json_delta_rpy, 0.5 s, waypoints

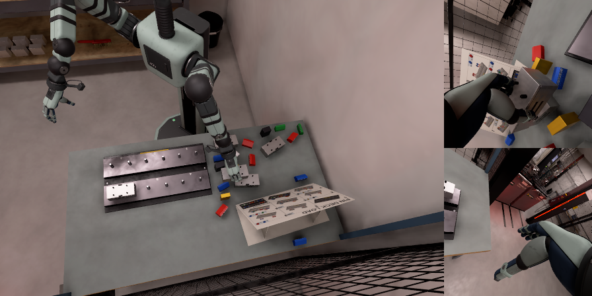R 540 -158 1178, 0 0 -100, 100 0 0, 81, tips 13 -10 103, 18 89 104, 3 90 105, -11 90 102. L 283 536 1002, -24 24 -94, -70 -71 0, 50, tips 13 -8 105, 18 -71 105, 4 -71 105, -10 -71 102. Base. Camera 689 636 2129, -38 -17 -91, -56 82 8

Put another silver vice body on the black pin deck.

{"right": {"position": {"x": -0.6, "y": -0.3, "z": 0.2}, "rotation": {"roll": 0.1, "pitch": 0.0, "yaw": 0.0}}, "left": {"position": {"x": 81.5, "y": -94.4, "z": 1.6}, "rotation": {"roll": -0.1, "pitch": 0.0, "yaw": 0.1}, "grip": 0.43, "thumb": {"thumb_x": -1.0, "thumb_y": -35.0, "thumb_z": -9.0}, "index": {"index_x": -0.7, "index_y": 19.0, "index_z": -3.0}, "middle": {"middle_x": -0.1, "middle_y": 11.0, "middle_z": -2.0}, "ring": {"ring_x": 0.1, "ring_y": 6.0, "ring_z": -1.0}}, "base": {"forward": -0.1, "left": -0.1, "turn_left": 0.0}}
